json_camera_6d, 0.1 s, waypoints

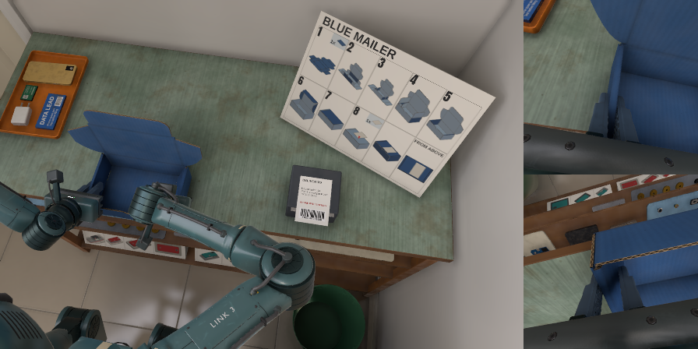R -205 70 989, 4 6 100, -99 -16 5, 23. L -405 30 1007, 11 -39 91, 98 18 -4, 8. Base. Camera 984, 1 -40 -92
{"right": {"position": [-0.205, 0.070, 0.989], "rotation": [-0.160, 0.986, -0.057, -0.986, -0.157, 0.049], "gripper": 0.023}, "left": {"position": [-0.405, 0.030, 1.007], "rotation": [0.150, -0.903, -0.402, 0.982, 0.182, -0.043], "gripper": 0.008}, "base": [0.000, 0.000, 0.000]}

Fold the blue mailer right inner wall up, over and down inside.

{"right": {"position": [-0.202, 0.074, 0.995], "rotation": [-0.154, 0.987, -0.056, -0.987, -0.150, 0.056], "gripper": 0.022}, "left": {"position": [-0.405, 0.030, 1.007], "rotation": [0.159, -0.902, -0.402, 0.982, 0.187, -0.030], "gripper": 0.000}, "base": [0.000, 0.000, 0.000]}
